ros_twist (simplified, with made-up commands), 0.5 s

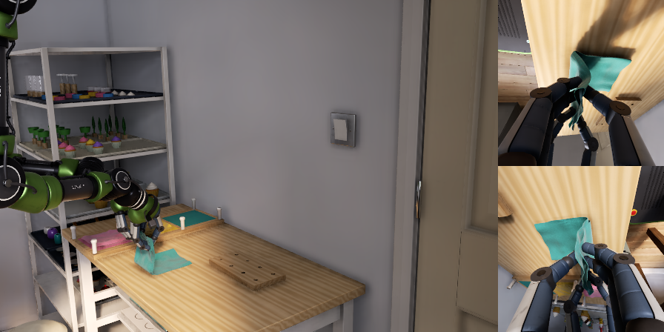R 432 -59 876, 18 26 -95, -98 10 -16, 0, tips 0 -6 146, 12 10 147, -12 7 148. L 434 16 874, 18 -26 -95, 98 9 16, 0, tips 0 6 146, 12 -7 147, -12 -7 148. Base. Camera -136 -1302 1383, 59 78 -21, 80 -61 -3

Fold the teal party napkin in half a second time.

right_twist: {linear: {x: 0.052, y: 0.005, z: -0.032}, angular: {x: -0.01, y: 0.19, z: 0.05}}
right_gripper: {position: 0.000}
right_thumb: {thumb_x: 0.000, thumb_y: 0.000, thumb_z: 0.000}
right_index: {index_x: 0.000, index_y: 0.000, index_z: 0.000}
right_middle: {middle_x: 0.000, middle_y: 0.000, middle_z: 0.000}
left_twist: {linear: {x: 0.050, y: -0.003, z: -0.025}, angular: {x: 0.01, y: 0.18, z: -0.05}}
left_gripper: {position: 0.000}
left_thumb: {thumb_x: 0.000, thumb_y: 0.000, thumb_z: 0.000}
left_index: {index_x: 0.000, index_y: 0.000, index_z: 0.000}
left_middle: {middle_x: 0.000, middle_y: 0.000, middle_z: 0.000}
cmd_vel: {linear: {x: 0.000, y: 0.000}, angular: {z: 0.000}}
